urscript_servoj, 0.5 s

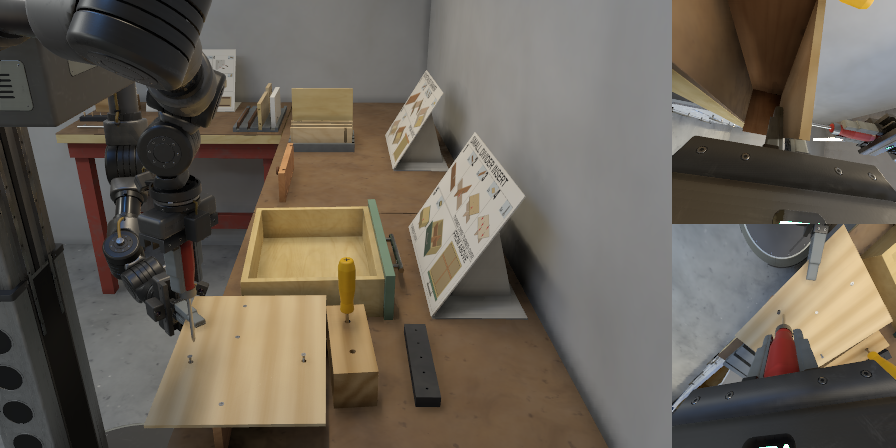R joints 93 38 -126 138 -64 -23 -148, 325 -268 1038, -1 0 -100, 47 88 0, 27. L joints 0 -2 -79 62 35 23 -75, 303 -172 887, 68 -73 0, 0 0 100, 5. Torso joints 940. Base. Camera 560 -995 1469, -1 91 -42, 100 2 0
servoj([1.6212, 0.6679, -2.1940, 2.4159, -1.1162, -0.3932, -2.5810]) # right
rq_move(193) # right
servoj([-0.0058, -0.0274, -1.3855, 1.0822, 0.6144, 0.3931, -1.3171]) # left
rq_move(244) # left
set_torso([0.940])
set_base([0.000, 0.000, 0.0000])

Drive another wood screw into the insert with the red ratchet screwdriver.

servoj([1.5977, 0.7120, -2.1589, 2.4433, -1.1584, -0.4036, -2.6892]) # right
rq_move(255) # right
servoj([-0.0048, -0.0284, -1.3858, 1.0825, 0.6140, 0.3898, -1.3191]) # left
rq_move(255) # left
set_torso([0.939])
set_base([0.000, 0.000, -0.0001])
